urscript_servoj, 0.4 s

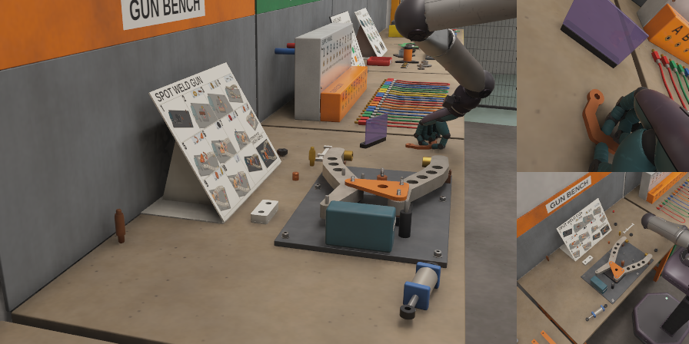R joints 7 103 -52 102 -23 -67 66, 359 -339 -5, 3 -1 -100, 88 -47 3, 3, tips 17 34 106, 18 59 107, 6 44 74, -10 40 66, -21 39 60. Torso joints 901. Base. Camera 294 1368 487, 31 -90 -32, -95 -32 -1
servoj([0.1292, 1.8024, -0.9101, 1.7821, -0.3952, -1.1745, 1.1553])
rq_move(247)
set_thumb([0.017, 0.034, 0.106])
set_index([0.018, 0.059, 0.107])
set_middle([0.006, 0.044, 0.074])
set_ring([-0.010, 0.040, 0.066])
set_little([-0.021, 0.039, 0.060])
set_torso([0.901])
set_base([0.000, 0.000, 0.0000])

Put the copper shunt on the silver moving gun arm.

servoj([0.1281, 1.7905, -0.9166, 1.7955, -0.4059, -1.1815, 1.1577])
rq_move(255)
set_thumb([0.020, 0.048, 0.098])
set_index([0.022, 0.043, 0.098])
set_middle([0.006, 0.044, 0.069])
set_ring([-0.010, 0.040, 0.061])
set_little([-0.020, 0.040, 0.056])
set_base([0.000, 0.000, -0.0001])
